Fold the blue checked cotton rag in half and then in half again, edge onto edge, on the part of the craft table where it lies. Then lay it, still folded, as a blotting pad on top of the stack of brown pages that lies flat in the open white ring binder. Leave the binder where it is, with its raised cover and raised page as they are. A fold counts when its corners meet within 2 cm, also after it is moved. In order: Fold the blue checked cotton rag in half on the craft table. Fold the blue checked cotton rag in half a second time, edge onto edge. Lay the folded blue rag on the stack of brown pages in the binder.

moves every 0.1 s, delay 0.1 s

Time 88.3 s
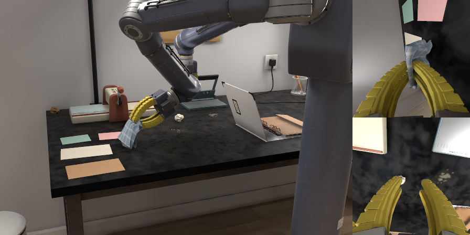C517 R511592644500600500593500537045e590498647 L463596558419545462541589519003e472506535

L520515509
L519515509
L518514509
L518514509
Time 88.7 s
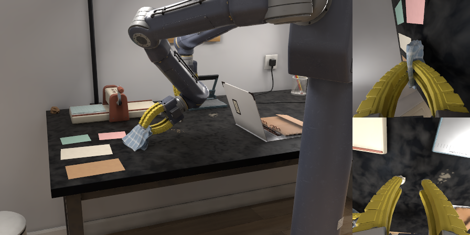C517 R511592644500600500593500537045e590498647 L470602562419545462541589519003e478512542

L517513508
L516513507
L515512507
L513511506e510512506
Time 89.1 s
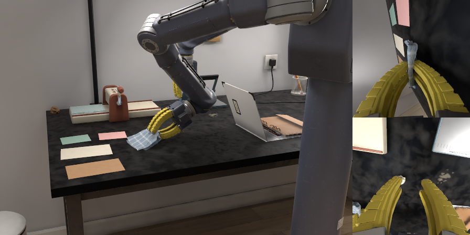C517 R511592644500600500593500537045e590498647 L478608565419545462541589519003e484517547

L508507504
hold
hold
hold
L495489497503500493500
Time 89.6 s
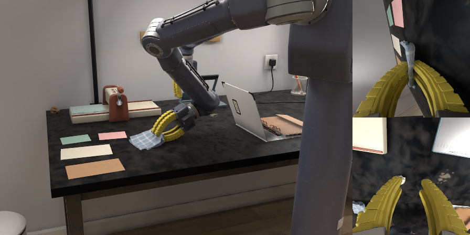C517 R511592644500600500593500537045e590498647 L481611567419545462541589519003e487521549

L490478495506500486500
L486473495508500484500
L488475496508500484500e462481452
L493478497508500484500e468487453
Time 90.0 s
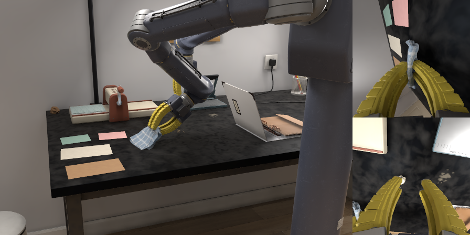C517 R511591644500600500593500537045e590498647 L478604566428560466555580526003e475513538

L496481499508500484500e475490457
L501484501507500484500e481494462
L505487502507500484500
L508490503508500484500
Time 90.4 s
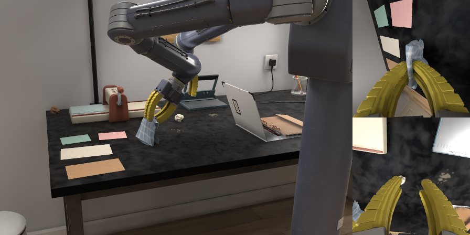C517 R511592644500600500593500537045e590498647 L476595565445580475572560534003e463508519

L510491505508500484500
L512492505507500484500
L512493506507500484500
L513494506508500484500
